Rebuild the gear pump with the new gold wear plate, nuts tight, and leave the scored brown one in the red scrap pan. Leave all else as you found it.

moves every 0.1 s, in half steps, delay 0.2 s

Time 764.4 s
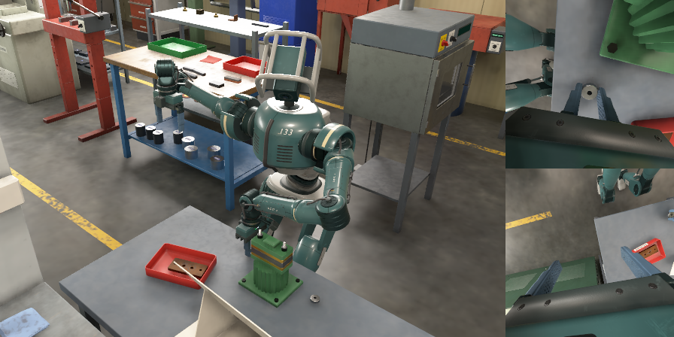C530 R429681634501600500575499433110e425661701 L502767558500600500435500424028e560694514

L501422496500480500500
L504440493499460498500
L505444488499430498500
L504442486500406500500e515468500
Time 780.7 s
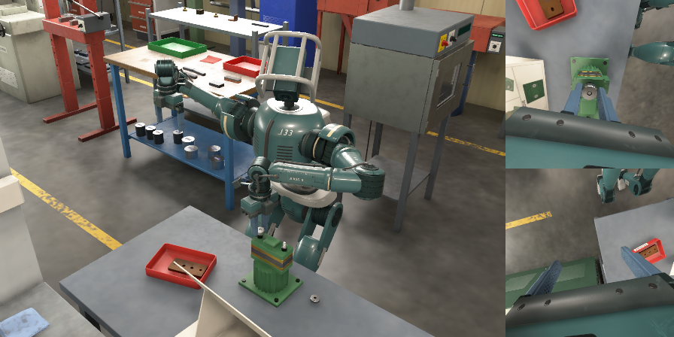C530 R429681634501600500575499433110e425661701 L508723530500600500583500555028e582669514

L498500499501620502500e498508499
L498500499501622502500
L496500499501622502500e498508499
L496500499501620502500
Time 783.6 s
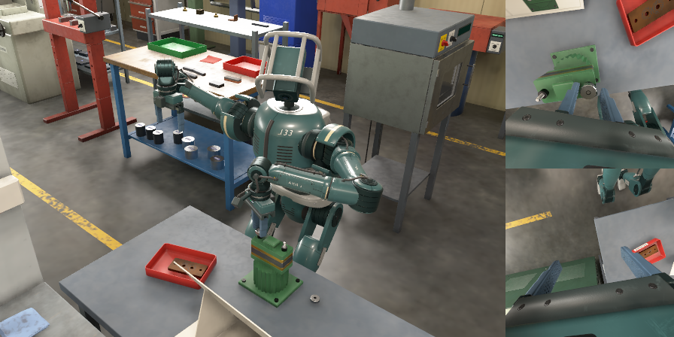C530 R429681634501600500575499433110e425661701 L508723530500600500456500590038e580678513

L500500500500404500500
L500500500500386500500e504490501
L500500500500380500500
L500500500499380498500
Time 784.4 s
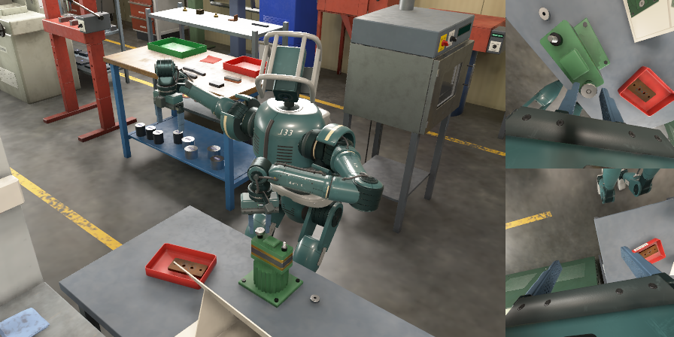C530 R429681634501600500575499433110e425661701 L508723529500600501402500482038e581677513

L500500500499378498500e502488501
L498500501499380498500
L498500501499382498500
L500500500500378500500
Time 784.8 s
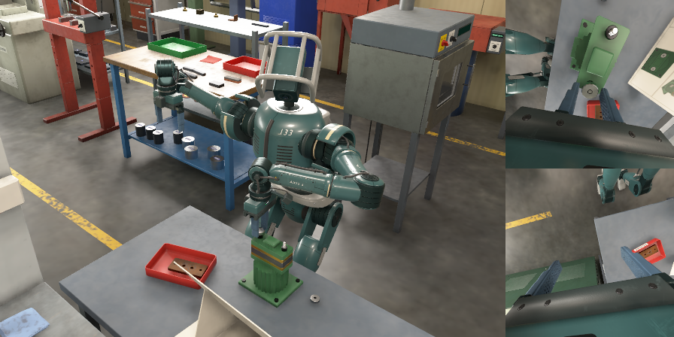C530 R429681634501600500575499433110e425661701 L509723529499600501454500411038e582675513

L502500499500380500500e502492501
L500500500500380500500
L500500500500378500500e499488502
L500500500500380500500
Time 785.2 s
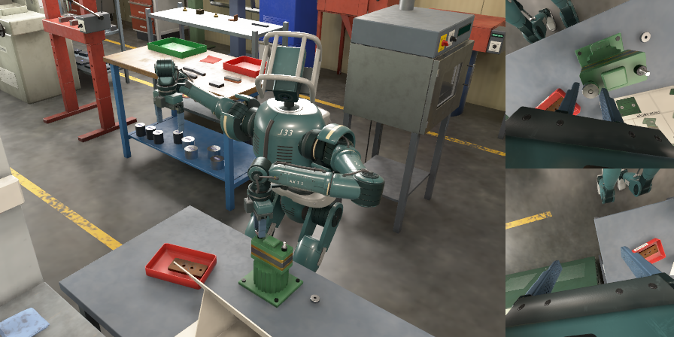C530 R429681634501600500575499433110e425661701 L508723529500600500539500408038e581673513

L500500500500380500500
L500500500500380500500e499490502
L500500500500378500500
L500500500500380500500
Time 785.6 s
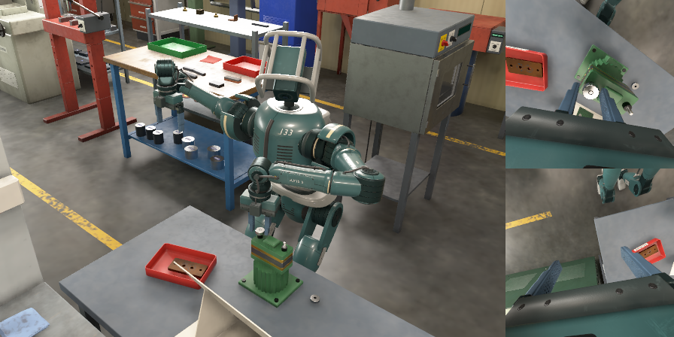C530 R429681634501600500575499433110e425661701 L508723529499600500596501473038e582672514

L500500500500384500500e503486503
L500500500499390498500
L500498500500418500462
L500500500500458500500
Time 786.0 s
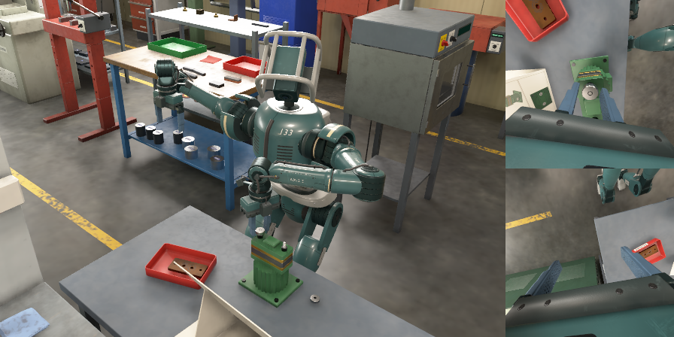C530 R429681634501600500575499433110e425661701 L508723529499600500582500558038e582669514

hold
L500500500
hold
hold
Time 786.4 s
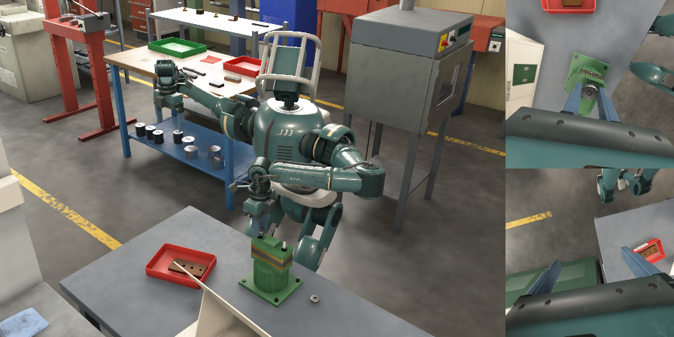C530 R429681634501600500575499433110e425661701 L508723530500600500555500584028e582668514

L500500500500524500500
L500500500500564500500
L500500500500596500500e499506498
L500500500500614500500
L499500498500620500500
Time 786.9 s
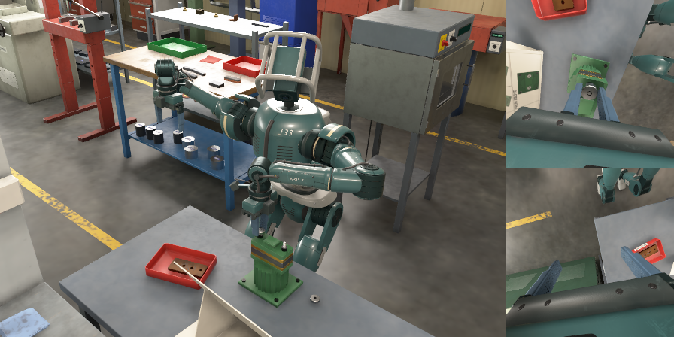C530 R429681634501600500575499433110e425661701 L508723530500600500571500570028e582669514

L498500499502620501500e498510499
L498500499502620501500
L498500499501622502500
L496500499501622502500e499508498
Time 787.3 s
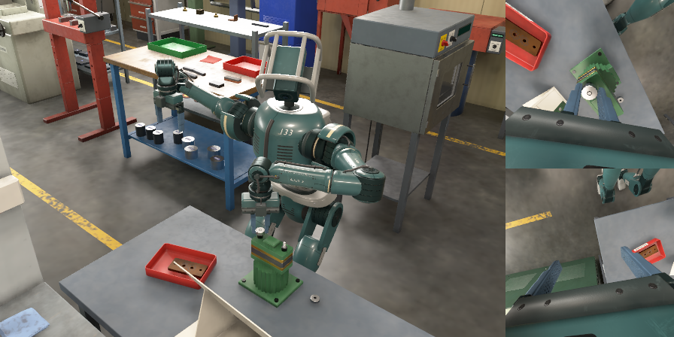C530 R429681634501600500575499433110e425661701 L509723530500600501600500492028e582671514

L496500499501622502500
L494500500501622504500e500502500
L494500500501620504500
L494500502503622503500
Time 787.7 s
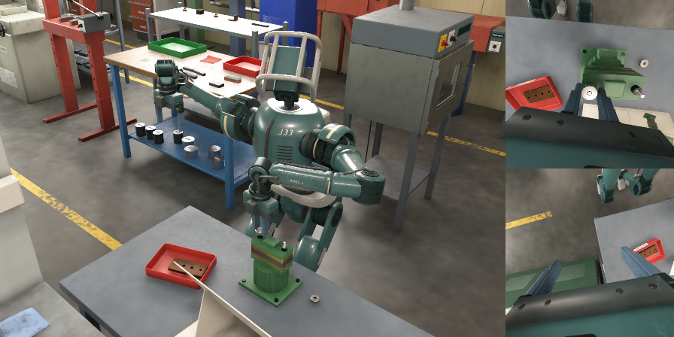C530 R429681634501600500575499433110e425661701 L509723530501600500556500417028e582673513

L492500502502620501500
L492500502502622501500e498506499
L493500504503622503500e496506499
L493500504503622503500e498510499
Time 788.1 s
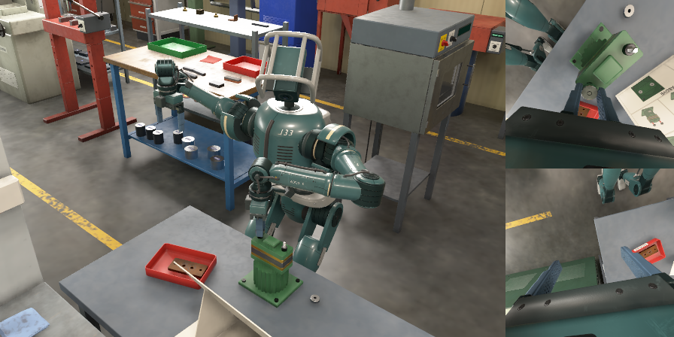C530 R429681634501600500575499433110e425661701 L509723529501600500471500404028e581675513

L493500506502622501500e498508499
L495500505502620501500e498508499
L495500505502622501500
L496500507502622501500
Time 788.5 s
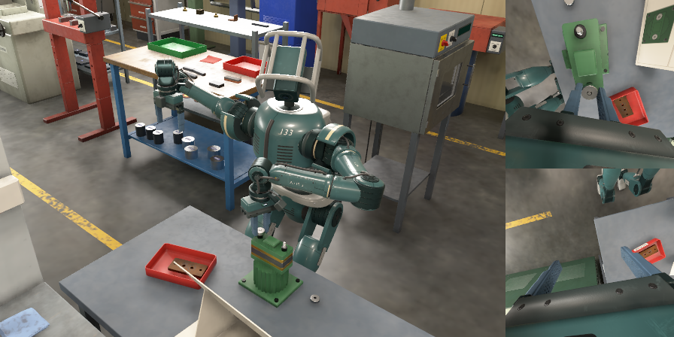C530 R429681634501600500575499433110e425661701 L509723529500600500407500463028e581676513

L496500507502622501500e500502500
L498500507502620501500
L498500507502610501500
L500500506502584499500
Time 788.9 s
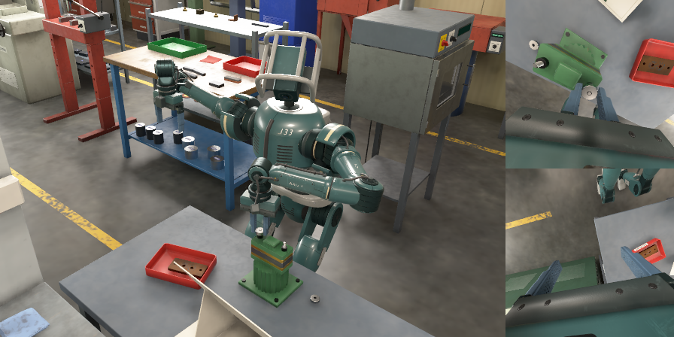C530 R429681634501600500575499433110e425661701 L509723529500600500413500550028e581677513

L499500504502540499500
hold
L499500504502502499500
hold
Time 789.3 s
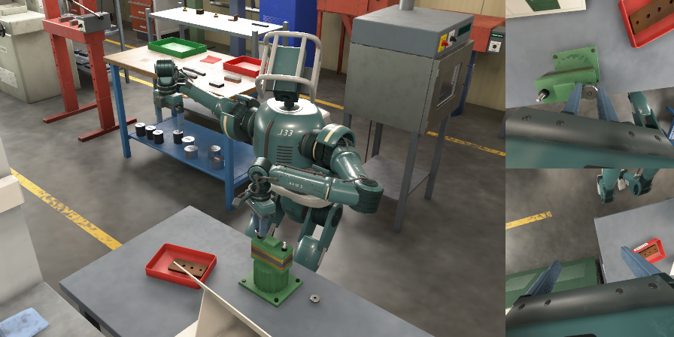C530 R429681634501600500575499433110e425661701 L508724529500600499455500589028e581679513

hold
L499500504502498499515
L499500504502498499510
hold
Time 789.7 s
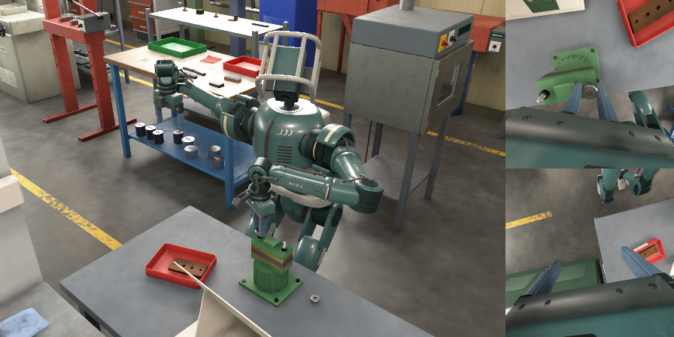C530 R429681634501600500575499433110e425661701 L508724529500600499456500590028e581679513

hold
L502500499502478499500
L502500499500436500500
L500500500500402500500e502488501
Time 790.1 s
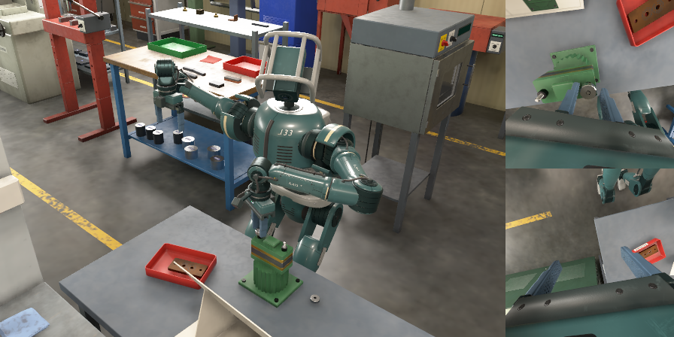C530 R429681634501600500575499433110e425661701 L508723530500600500455500589038e580679513

L500500500500388500500
L500500500500382500500
L500500500499378498500
L500500500499378498500e498492501
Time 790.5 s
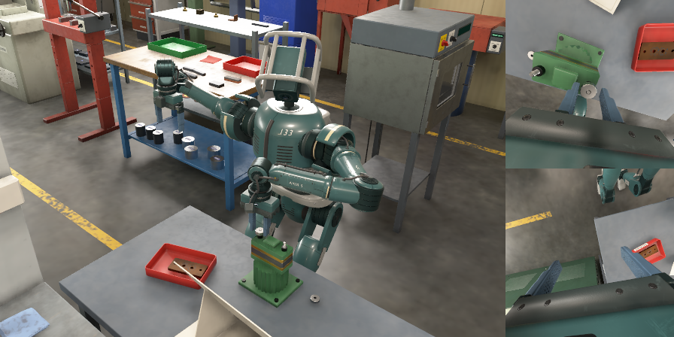C530 R429681634501600500575499433110e425661701 L508723529499600500412499547038e581677513

L500500500500380500500
L500500500500380500500
L500500500500378500500e501490502
L500500500500380500500
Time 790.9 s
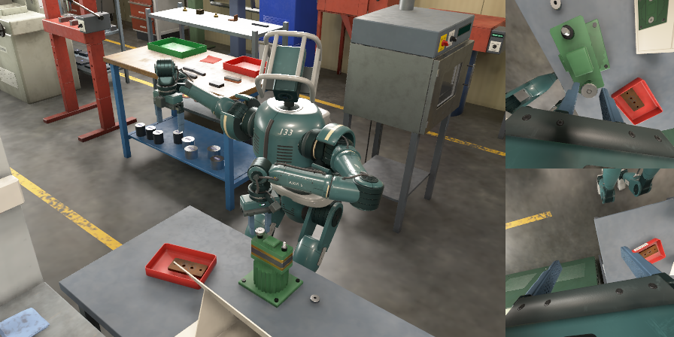C530 R429681634501600500575499433110e425661701 L508723529500600500408500461038e581676513

L500500500500380500500
L500500500501380498500e502488501
L500500500499380498500
L498500501500378500500
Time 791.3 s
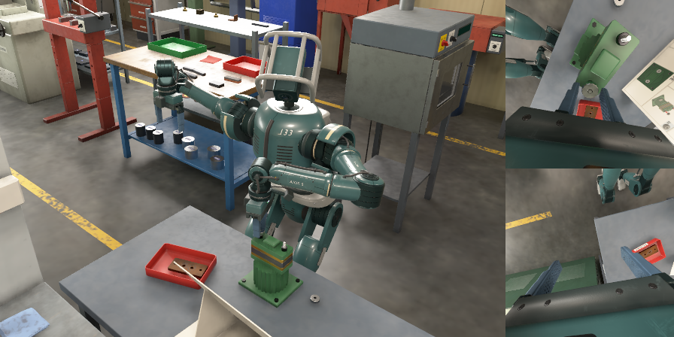C530 R429681634501600500575499433110e425661701 L508724529499600500474500403038e582675513

L501500502500380500500
L502500499500380500500e502490501
L500500500499378498500
L500500500500378500500
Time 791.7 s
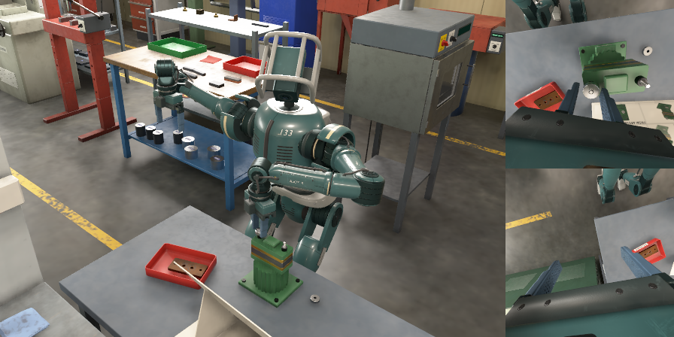C530 R429681634501600500575499433110e425661701 L508724530499600501558501419038e582673513

L500500500500380500500e501492502
L500500500500380500500
L500500500500380500500e501486504
L500500500500384500500
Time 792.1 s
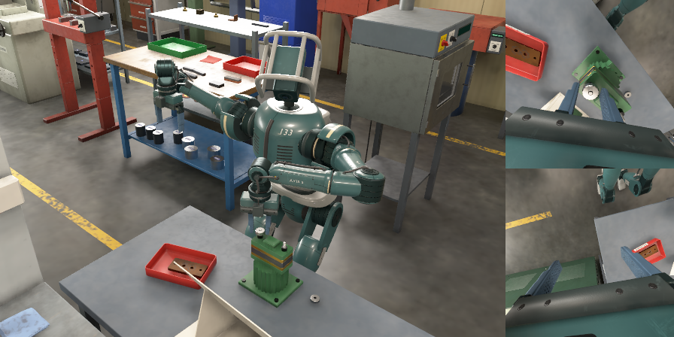C530 R429681634501600500575499433110e425661701 L508724530500600500600500495038e582671514

L500500500500388500500
L500500500500416500462
L500500500500460500500
hold
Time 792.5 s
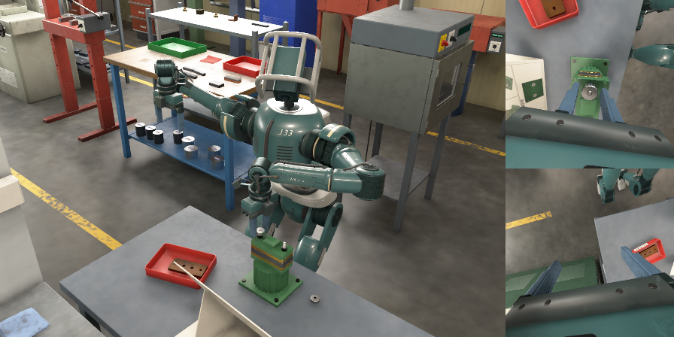C530 R429681634501600500575499433110e425661701 L508724530499600501569500573038e582669514

hold
hold
hold
L500500500500516500500
L500500500500544500500
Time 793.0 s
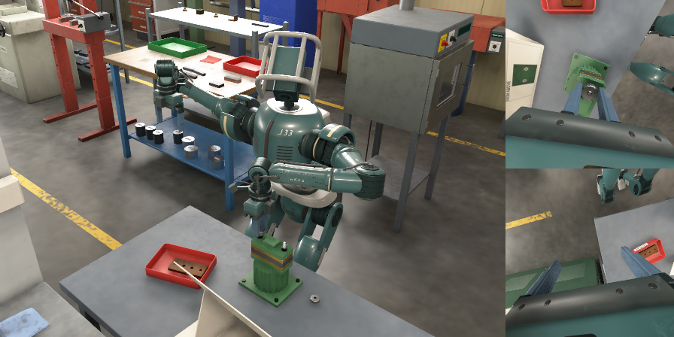C530 R429681634501600500575499433110e425661701 L508724530499600501555500584028e582669514

L500500500500572500500e500498500
L500500500500596500500
L500500500500610500500
L499500498500616500500
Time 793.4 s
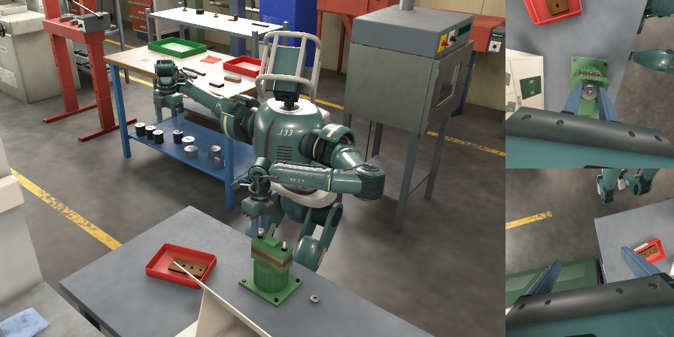C530 R429681634501600500575499433110e425661701 L508724530499600501577500564028e582669514

L498500499500616500500e499506498
L498500499501616502500
L498500499501616502500
L496500499501616502500
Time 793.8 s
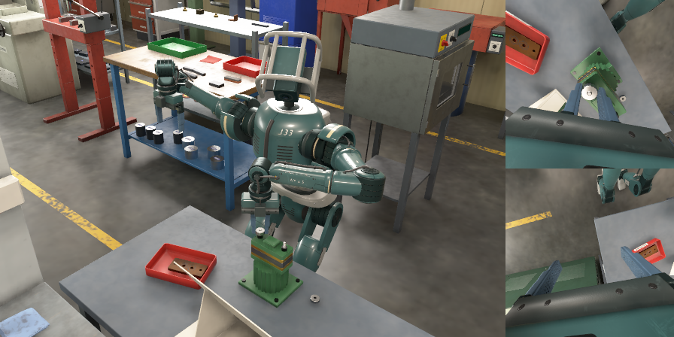C530 R429681634501600500575499433110e425661701 L509724530500600500599500486028e582671514

L496500499501616502500e496508499
L494500500501616502500
L494500500502614501500e496506499
L494500502502614501500
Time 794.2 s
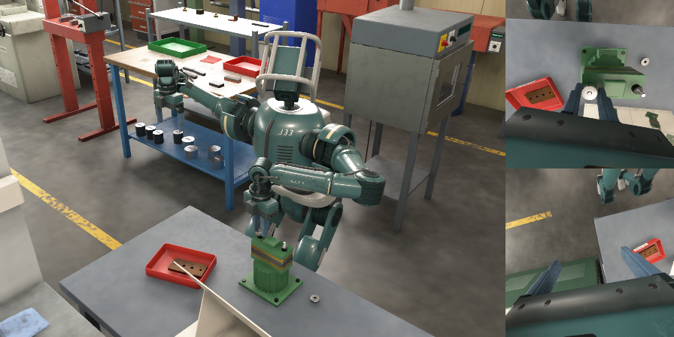C530 R429681634501600500575499433110e425661701 L509724530500600500554500416028e582673513

L492500502502616501500
L492500502503618503500e496506499
L493500504503616503500e500502500
L493500504502616501500e498506499
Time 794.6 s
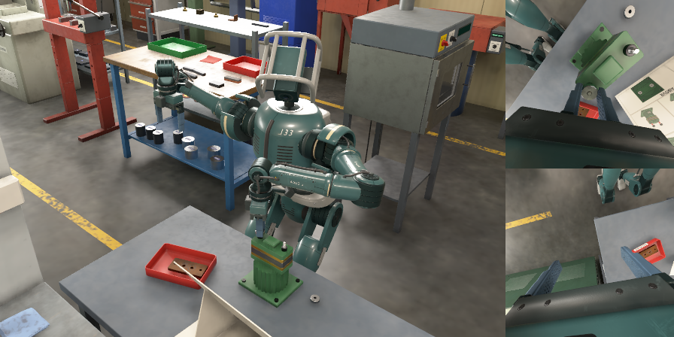C530 R429681634501600500575499433110e425661701 L509724529501600500473500404028e581675513

L493500506502618501500e498508499
L495500505502616501500e496508499
L495500505502614501500
L496500507502616501500
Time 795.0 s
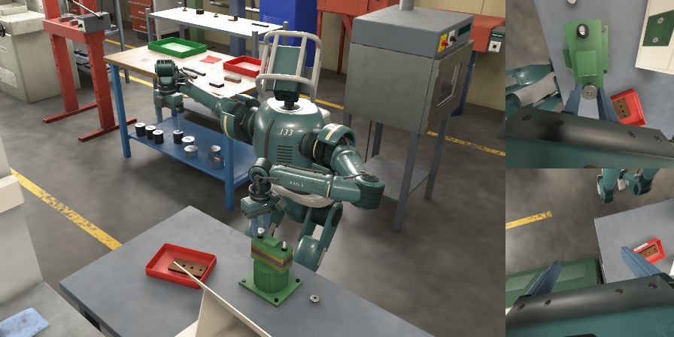C530 R429681634501600500575499433110e425661701 L509724529500600500409500459028e581676513

L496500507502612501500e496506499
L498500507502602501500
L498500507502588501500
L498500507502578499500
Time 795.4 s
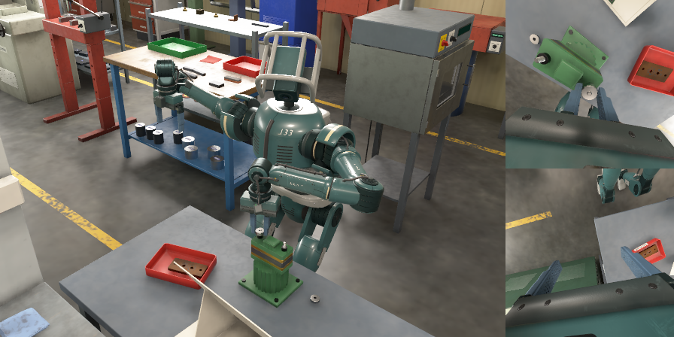C530 R429681634501600500575499433110e425661701 L509724529500600499408500539028e581678513

L499500504502568499500e498500501
L499500504502560499500
L499500502502544501500
L497500503
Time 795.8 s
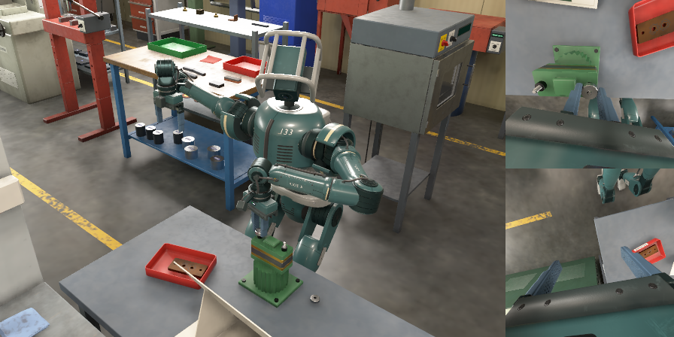C530 R429681634501600500575499433110e425661701 L509724529500600500443500582029e581679513

hold
L497500503500502500500
hold
L497500503500502500515
L499500502500500500513
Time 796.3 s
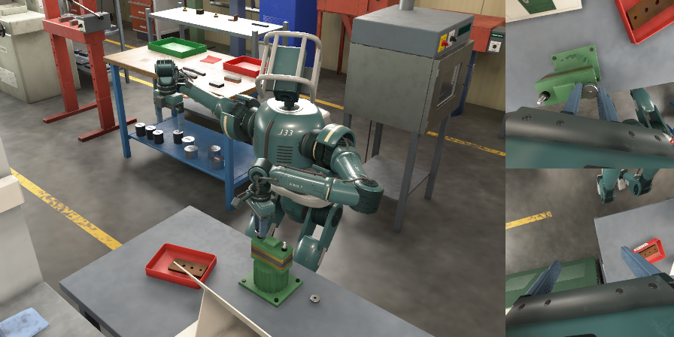C530 R429681634501600500575499433110e425661701 L509724529500600500460500591029e581679513

L499500502500500500500
hold
L502490499
L503474497
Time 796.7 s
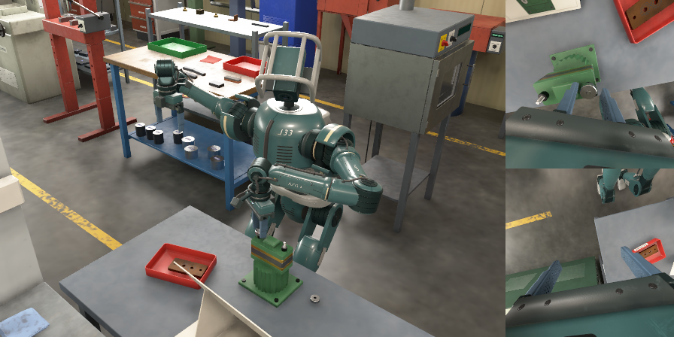C530 R429681634501600500575499433110e425661701 L508724530500600500460500592042e581679513

L514468490500488500500
L535476478500470500500
L561488460500446500500
L586496444500426500500e594500517
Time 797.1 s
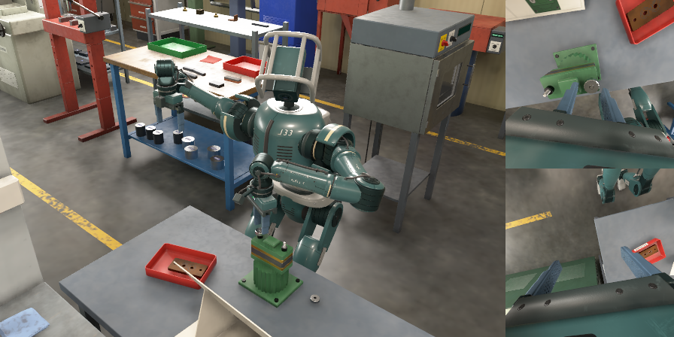C530 R429681634501600500575499433110e425661701 L511719528500600501454499589042e582677513

L600500436500414500500
L606500433500410500500
L602510434501406498500
L591530441501404498500
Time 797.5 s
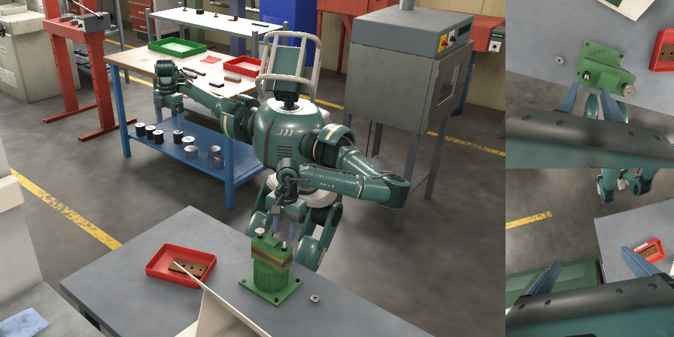C530 R429681634501600500575499433110e425661701 L530718516499600500414499551042e600678516

L572558453499404498500
L549588467499402498500
L530612481499404498500
L518624489499406498500
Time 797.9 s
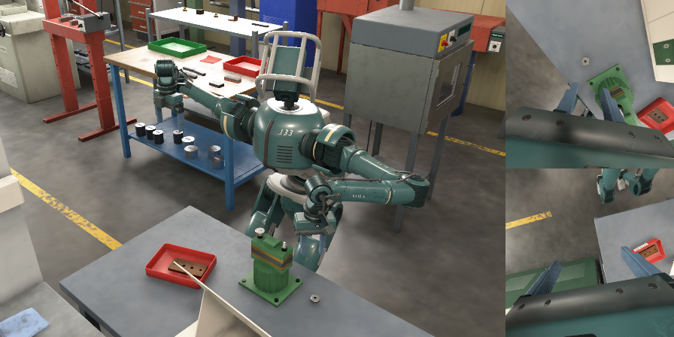C530 R429681634501600500575499433110e425661701 L548727505499600501402499482042e618683524

L513616494500422500500
L508600498500450500500
L504576499500474500500e495508495
L500550500e495502495
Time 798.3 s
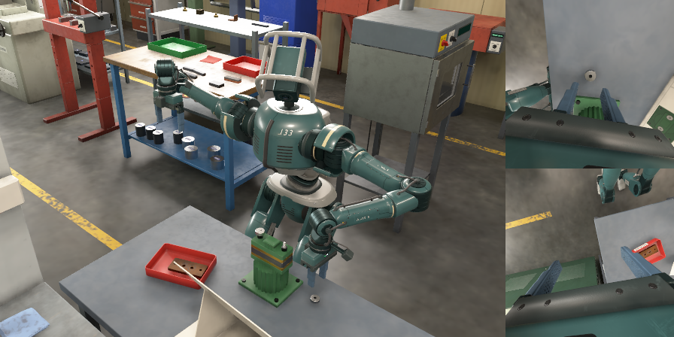C530 R429681634501600500575499433110e425661701 L552752503500600501430501428042e622687527

L499526498
L500514500
L500508500
hold
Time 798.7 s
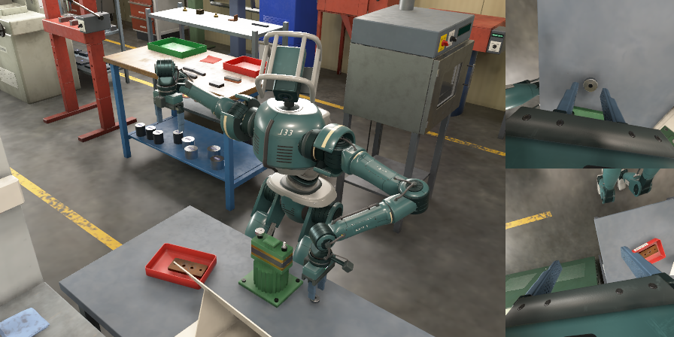C530 R429681634501600500575499433110e425661701 L552762503500600501436500424042e621688526

hold
hold
L499510498
L501522498
L501526498
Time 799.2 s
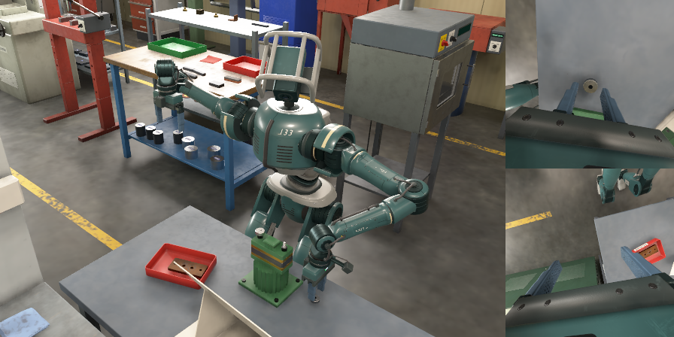C530 R429681634501600500575499433110e425661701 L552763503499600501435500424042e620689526

L500524500
L500514500
hold
L500500500
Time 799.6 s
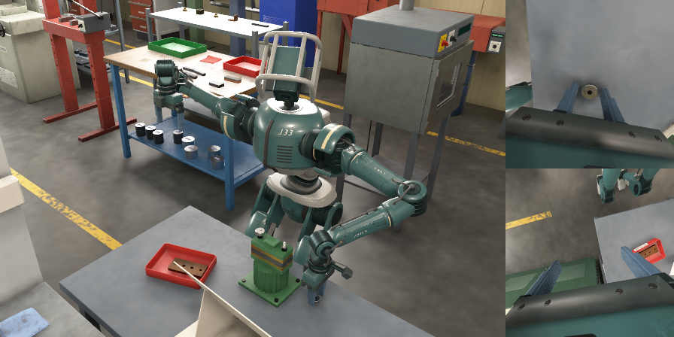C530 R429681634501600500575499433110e425661701 L552768502500600501435501424042e619690526

L500500500500500500460
L500500500500500500460
L500500500500500500463
hold
hold
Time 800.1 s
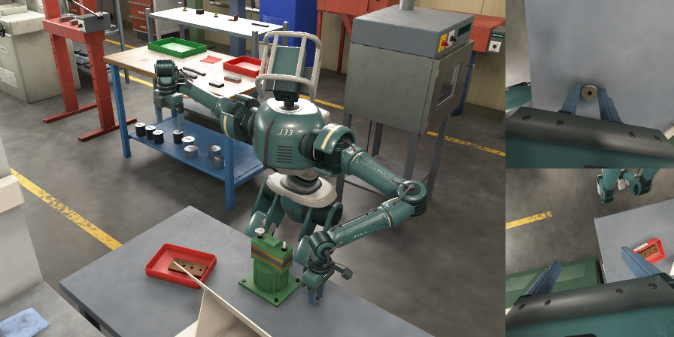C530 R429681634501600500575499433110e425661701 L552768502499600501435500424030e619690525

hold
L500484500
L500462500
L500436500
L498420501500498500500
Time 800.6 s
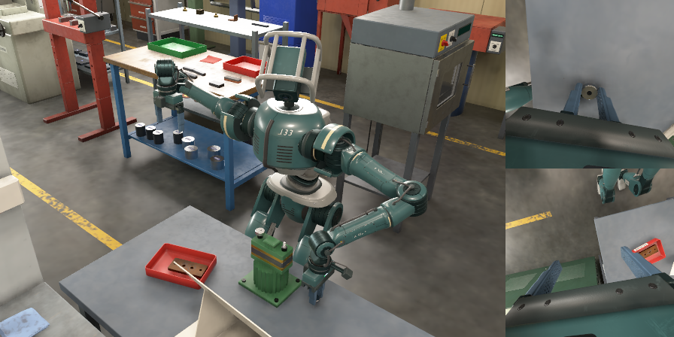C530 R429681634501600500575499433110e425661701 L552767502500600501435500424029e620690526

L496426501499486498500
L495438504499468498500
L491446507500440500500
L489448505500414500500
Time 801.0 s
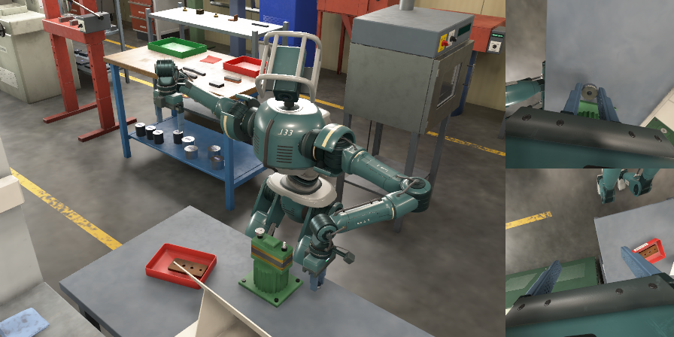C530 R429681634501600500575499433110e425661701 L552752502500600500439500421029e622687527

L488448508502398499500
Re499500498 L484446509501392498500e487486491
L484444509499390498500e485482492
L484442509499390498500
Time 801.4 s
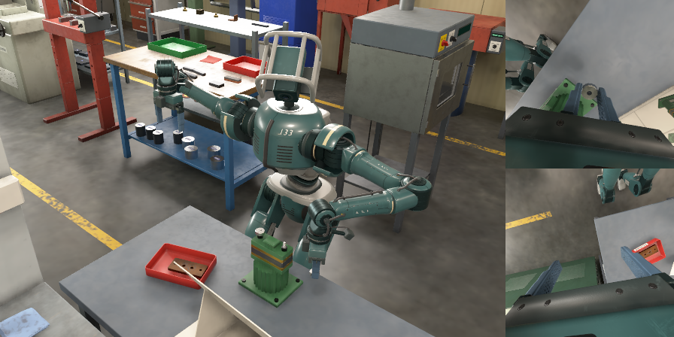C530 R429681634501600500575499433110e425661701 L550740504499600500492500400029e621686527

L484446509500390500500
L480448510500388500500
L477452513502388499500
L475456513502390499500
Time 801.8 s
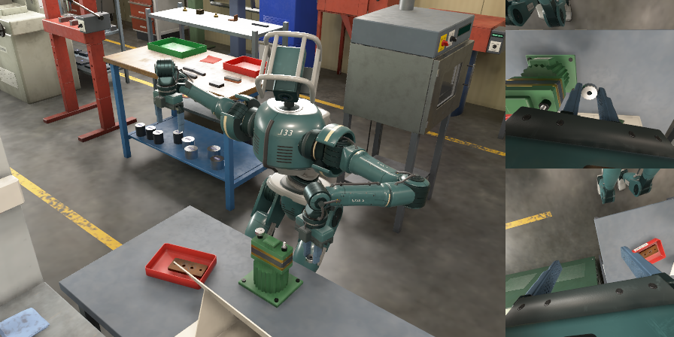C530 R429681634501600500575499433110e425661701 L546728505500600500567500426029e618683524

L469460515500388500500e469478486
L465466516499390498500
L461470517499388498500
L457476518500390500500
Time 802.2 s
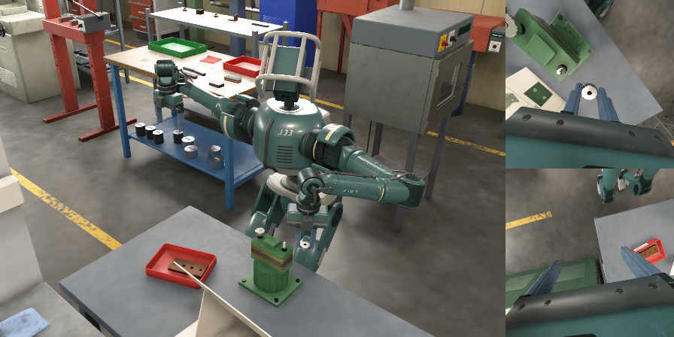C530 R429681634501600500575499433110e425661701 L540719508499600501600501499029e612680521

L455480519500396500500
L457488518500406500500
L468500513500428500500
L479512508500454500500e484492496
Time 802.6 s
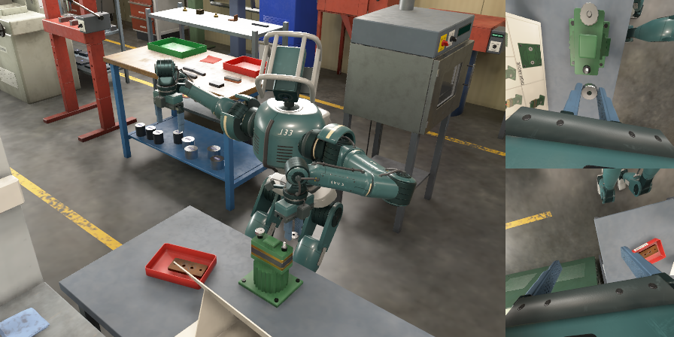C530 R429681634501600500575499433110e425661701 L531713512500600501570500571029e604676518

L491520505500478500500
L497520503
L500516500
L499510498
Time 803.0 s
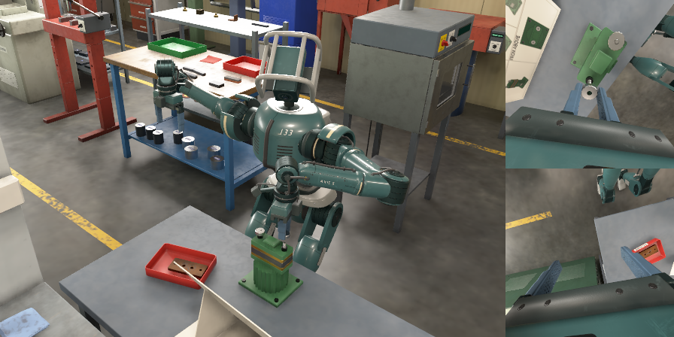C530 R429681634501600500575499433110e425661701 L526715514500600501539499592029e599675516

hold
hold
hold
L500506500
